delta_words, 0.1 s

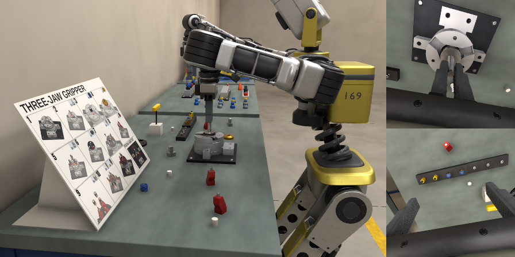R -6 172 1487, 0 100 0, -13 0 -99, 110. L 51 275 1151, 0 100 0, -13 0 -99, 11. Base. Camera 1257, 0 26 97, 100 0 0

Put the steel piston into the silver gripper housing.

R right 0 L down 11 away 1 close 11
